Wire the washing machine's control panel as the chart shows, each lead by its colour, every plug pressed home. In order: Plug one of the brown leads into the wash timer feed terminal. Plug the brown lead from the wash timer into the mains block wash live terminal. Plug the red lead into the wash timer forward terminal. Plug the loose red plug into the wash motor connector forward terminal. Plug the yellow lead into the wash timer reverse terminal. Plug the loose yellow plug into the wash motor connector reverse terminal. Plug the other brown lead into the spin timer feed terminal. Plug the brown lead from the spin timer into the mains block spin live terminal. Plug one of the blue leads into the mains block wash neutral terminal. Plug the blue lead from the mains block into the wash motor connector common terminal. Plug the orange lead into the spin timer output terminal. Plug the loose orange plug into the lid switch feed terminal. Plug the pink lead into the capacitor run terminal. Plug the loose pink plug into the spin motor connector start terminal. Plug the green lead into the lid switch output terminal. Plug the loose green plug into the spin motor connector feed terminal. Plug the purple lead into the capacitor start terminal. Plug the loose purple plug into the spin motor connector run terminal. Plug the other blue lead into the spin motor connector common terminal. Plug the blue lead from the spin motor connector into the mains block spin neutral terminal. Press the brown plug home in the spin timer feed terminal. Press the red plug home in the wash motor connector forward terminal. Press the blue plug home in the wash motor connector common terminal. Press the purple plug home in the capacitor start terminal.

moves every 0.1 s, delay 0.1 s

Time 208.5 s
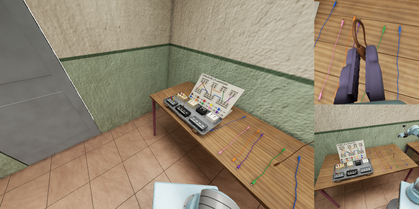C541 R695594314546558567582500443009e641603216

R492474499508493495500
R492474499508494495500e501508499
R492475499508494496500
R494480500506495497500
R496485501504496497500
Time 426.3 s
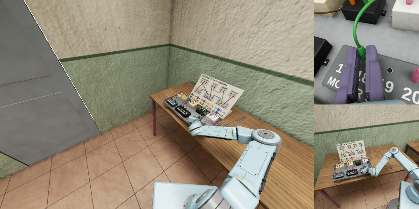C541 R592667401546533582587500451009e632620319

R500506500500500500500
R500506500
R500507500
R501508500
R501509499
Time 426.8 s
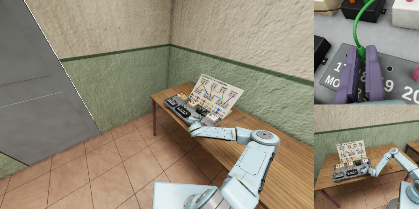C541 R592669401546531583587500451009e632622319

R501508499499500500500
R500509500
hold
R501509500
hold
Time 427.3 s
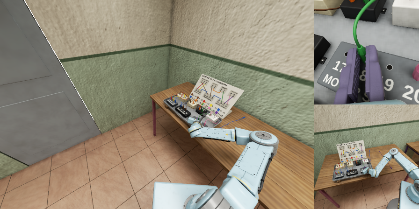C541 R592670401546529584587500451009e632623320

hold
R500506500
R500503500
R500500500e501498499
R500498500e500499499
R500497500
hold
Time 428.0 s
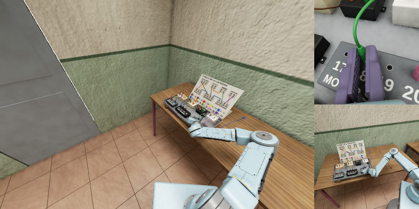C541 R592670401546532583587500451009e632622319

hold
hold
R500500500
R500502499
R500504500
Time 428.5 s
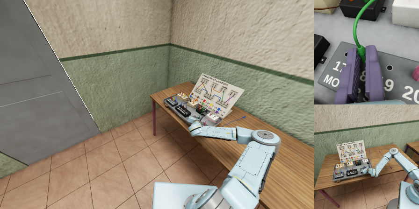C541 R592668401546532583587500451009e632621319

R500506500
R500508500
R500509500
hold
hold
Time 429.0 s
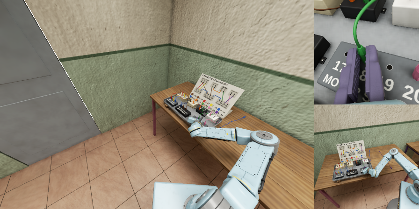C541 R592669401547530583587500451009e632623319

R500506500
R500504500
R500501500
R500499500
R500498500
hold
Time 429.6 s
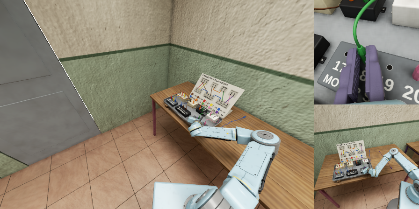C541 R592668401546532583587500451009e632621319

hold
R500500499501500500514
R500500499501500500507
R501501499
R501501499
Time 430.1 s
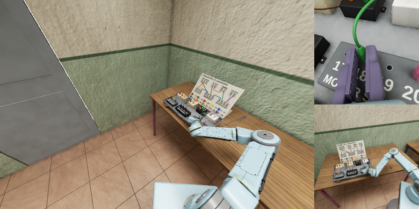C541 R592668401546532583587500451015e632622319

R499500496
R497498492
R494495488
R493491485
R491485482
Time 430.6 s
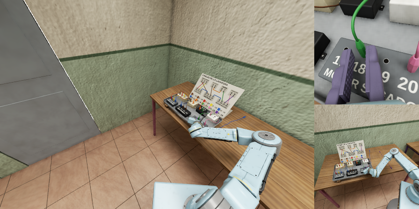C541 R591667398546532583587500451016e633622318

R490482482
R493488488
hold
hold
hold
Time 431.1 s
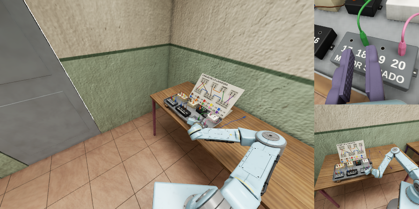C541 R587661391546532583587500451016e634619316

R501494497496501502504
R503487493493501504500
R504480487490502506500
R506476482486503508500
R508478480485504510500e505462478
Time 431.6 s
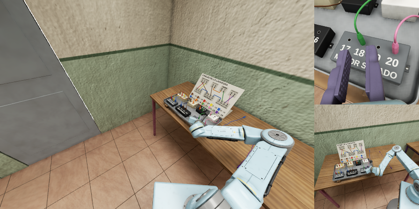C541 R588656388546542579586500450020e635611313

R511485478485505510500e507472476
R514495477486505511500e509482474
R516501475487506511500e511488471
R518505474487506511500e511493470
R519504474487506511500e511494470
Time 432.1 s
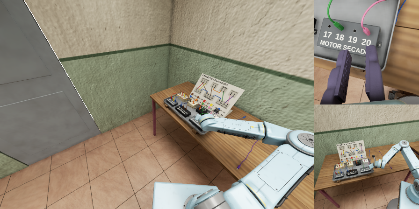C541 R595650375541569560581502442020e639597300

R519504473487506511500e511494469
R518505472487505512500e510496469
R518505472487505512500e508498470
R519504473487506511500e507498472
R518504473486506511500e505498474
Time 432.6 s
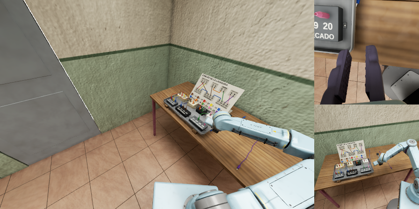C541 R605653360529588537575503433020e645595283

R518503473486506511500e504498475
R519505474487505511500
R522507474488505512500
R525512472488505513500e507511473
R528517471488504513500e508519472
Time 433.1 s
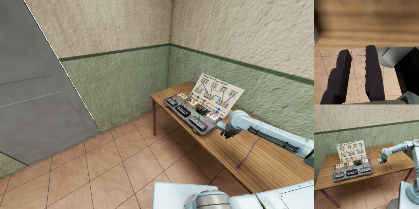C541 R615655346511599511567501426020e648595268

R529520471489503514500e506520475
R529521472489503514500e505518478
R529519472489503514500e503516482
R528519473489503514500e502514486
R528519472489503513500e502512489
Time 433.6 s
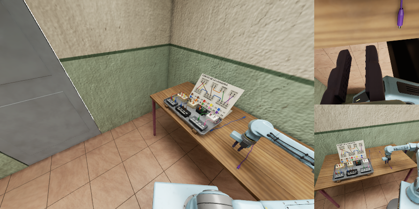C541 R631665330485598490562502421020e651605255

R526519474489503512500e502512493
R517520482493502508500
R507520491
R502516495
R501512497
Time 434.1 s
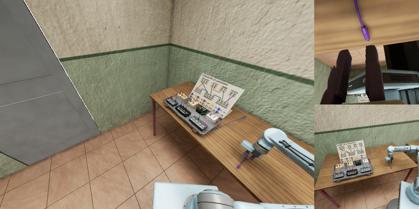C541 R642676319467592478558501419020e652612251

R501506499
hold
hold
R496503498500500500497e500504497
R491506495e500507494
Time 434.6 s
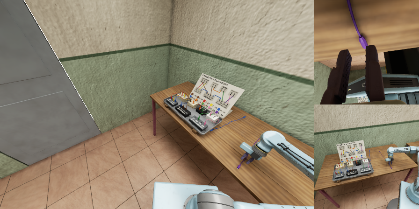C541 R642679318468592478558501419020e652614250

R486509492e500509492
R484511491e500509491
R487512493e500508493
R492510496e500507496
R496509498e501508498
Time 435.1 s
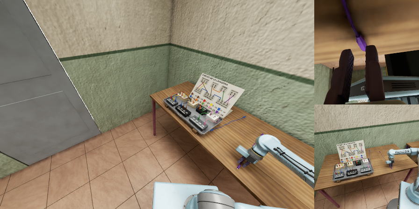C541 R635683315468592478558501419017e652618247

R499508499e500507499
R500507500e501506500
R500505500
hold
hold
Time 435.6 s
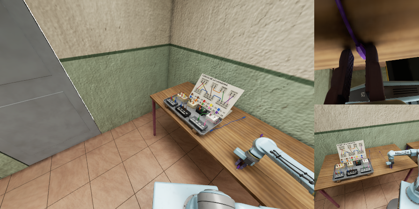C541 R635689314468592478558500419017e652623246

hold
hold
R499500501
R499500501500500500483
hold
hold
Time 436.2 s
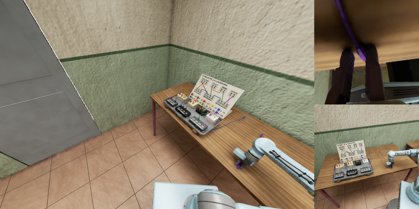C541 R634689314468592477558501419013e652623246

hold
hold
hold
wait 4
R501494501
R502488502
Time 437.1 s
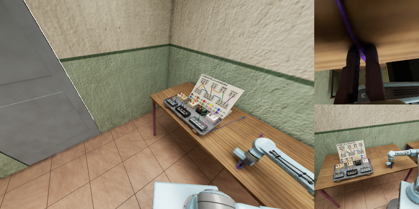C541 R634689314468592477558501419009e652623246

R502480502e499484501
R503474503500500499500e499481500
R508471506503501494500
R513470510507502489500
R515470511509503486500e496479492
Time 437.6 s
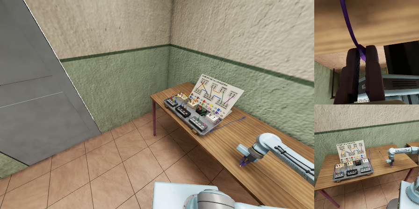C541 R636679316471594479558500418009e652614247

R516469512509503485500e495481492
R517469513509503485500e495481494
R517469514509503485500e495481495
R518469514510503484500e496483495
R518470513510503484500e496486495
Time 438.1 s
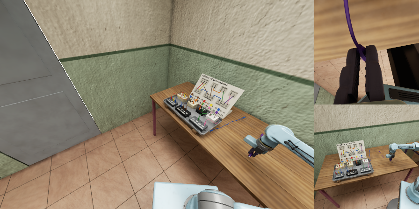C541 R645660323497600497553499415009e649602243

R518468513510503484500e495485496
R517467514509503485500e495485498
R515467513509503485500e496486499
R514467511509502484500e496488497
R512469508509501484500e495490495
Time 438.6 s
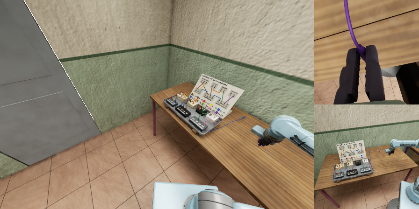C541 R655643330527595514547500412009e647594242

R512468507509500484500e495490494
R511467506509500483500e496491494
R510468505508500483500e496493495
R510468506508500483500e497494496
R510468506508500484500e498495496
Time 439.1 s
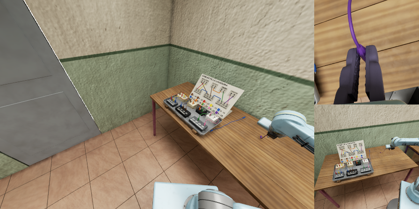C541 R661625334554579528547500412009e645589239

R508470504508499486500e498497496
R505472503507499487500e498498495
R502474502506499489500e498498495
R500475501505498490500e498498495
R500476500505498491500e498499494
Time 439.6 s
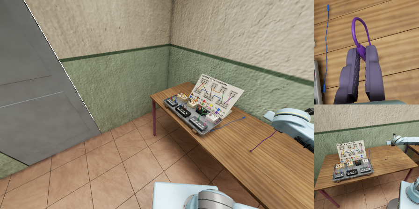C541 R664609336571559539548500412009e643587237

R500476500505498491500e498500494
R499476500505498491500e499500495
R498477499504498492500e499500495
R494484499503497495500e499500494
R489492499501495498500
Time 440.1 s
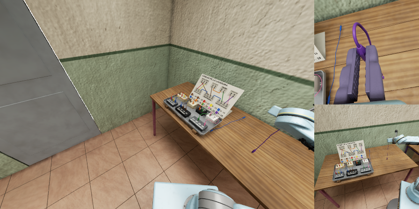C541 R664596336578543546551500414009e642586234

R487494498500494500500
R488495498500495500500
R488494498500495500500
R487495499500495500500e499501495
R489495498500496500500e500502496
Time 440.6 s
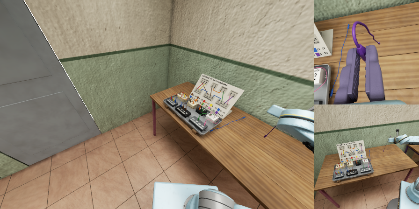C541 R657592335574541554559500419009e641586230

R494496499500497500500
R497498499
hold
hold
hold
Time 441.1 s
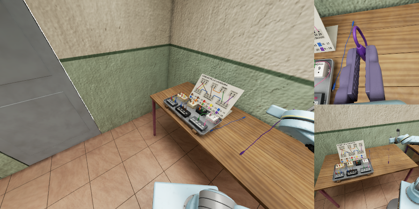C541 R654591335571541557563500422009e641586229

hold
hold
hold
hold
hold
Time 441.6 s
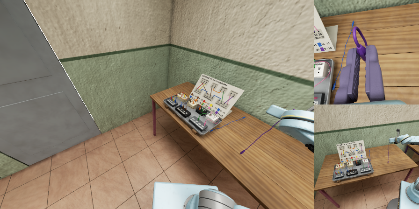C541 R654591335571541557563500422009e641586229

hold
hold
hold
hold
hold
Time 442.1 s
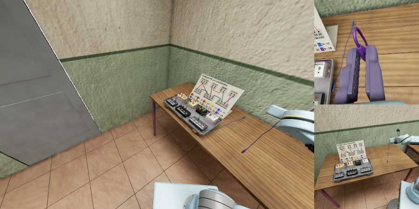C541 R654591335571541557563500422009e641586229

hold
hold
hold
hold
hold
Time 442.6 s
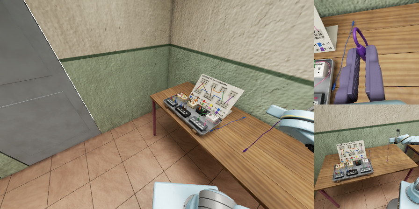C541 R654591335571541557563500422009e641586229

hold
hold
hold
hold
hold
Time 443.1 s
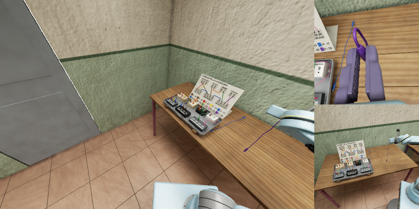C541 R654591335571541557563500422009e641586229

hold
hold
hold
hold
hold
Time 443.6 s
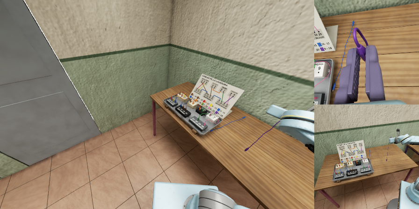C541 R654591335571541557563500422009e641586229

hold
hold
hold
hold
hold
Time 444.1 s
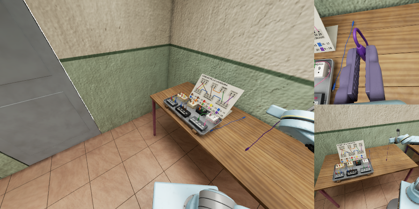C541 R654591335571541557563500422009e641586229

hold
hold
hold
hold
hold
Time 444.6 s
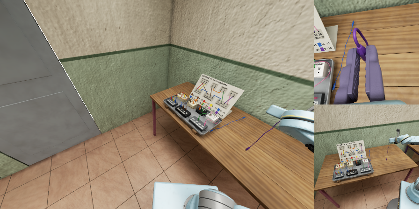C541 R654591335571541557563500422009e641586229

hold
hold
hold
hold
hold
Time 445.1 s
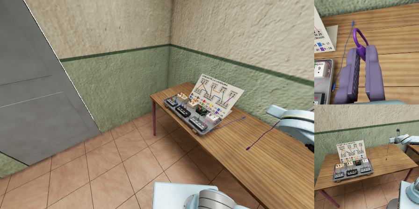C541 R654591335571541557563500422009e641586229

hold
hold
hold
hold
hold
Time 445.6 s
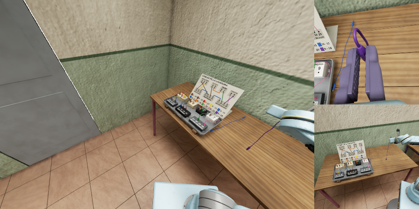C541 R654591335571541557563500422009e641586229

hold
hold
hold
hold
hold
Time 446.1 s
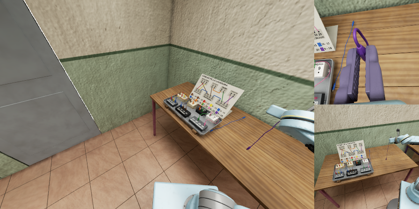C541 R654591335571541557563500422009e641586229

hold
hold
hold
R500503500
R500507500
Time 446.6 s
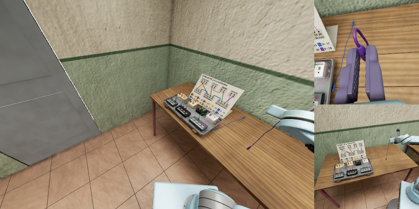C541 R654591335571541557563500422009e641586229

R500511501
R501514501
R501516501e505513501
R501515500e506513501
R500513502e504509502
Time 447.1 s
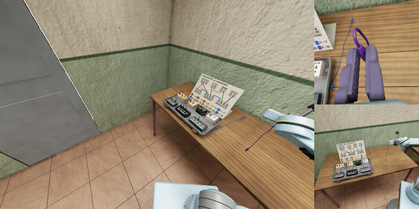C541 R654598335571541557563500422009e642590229

R498512503e503506504
R496513506
R494513508
R493515512
R492515515
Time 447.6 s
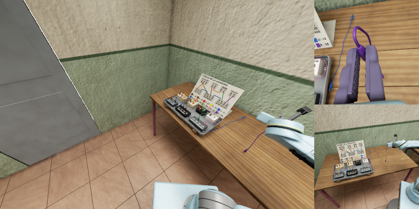C541 R652605338571541557563500422009e645593232

R491515517e506504521
R491516517e507506523
R490516520500498500500e507507524
R486515525500495500500e507509526
R484516529500493500500e507513528
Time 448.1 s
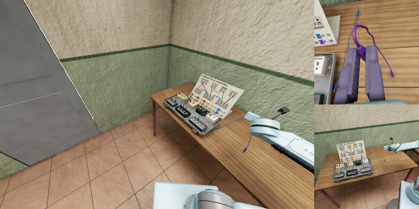C541 R647614348570541559565500424009e648595244

R483515532500492500500e507516529
R483514533500491500500e506518530
R483514533500491500500e504519529
R484516533500491500500e503520528
R484517534500490500500e503522528
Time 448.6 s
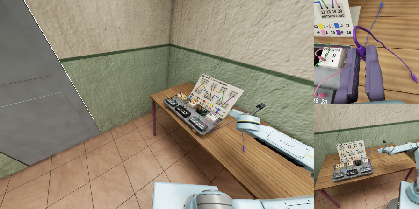C541 R638621365560541569575499434009e651603260

R486517535501490500500e502523527
R487518534501491500500e500523526
R486519533500491500500e499523525
R486519532500491500500e498522524
R488522530500492500500e497523523
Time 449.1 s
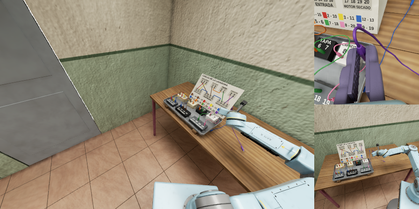C541 R630631384547541578586500448009e651615275

R490523528500494500500e496522522
R490522527500494500500e496520520
R491523526500494500500
R494522522501495500500
R496525518500497500500
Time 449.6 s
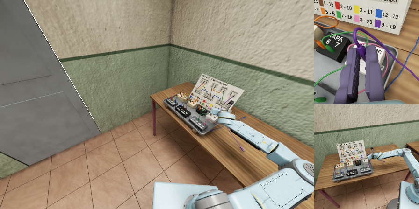C541 R625643399538541583591500459009e649627287

R499527512500498500500
R500527506e497524503
R500522501
R499517500
R499514500
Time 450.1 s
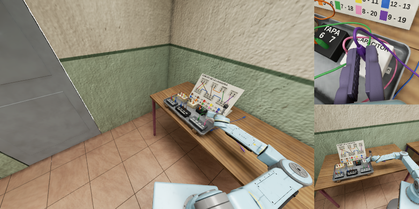C541 R624656404536540584592500461009e647637290

R499512500
R499510500
R500507500
R500504500
hold
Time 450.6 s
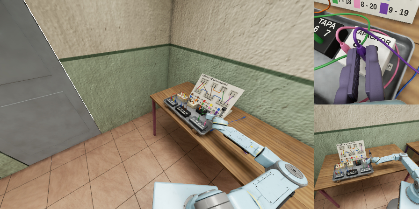C541 R624662404536541584592500461009e646641290

hold
hold
hold
hold
hold
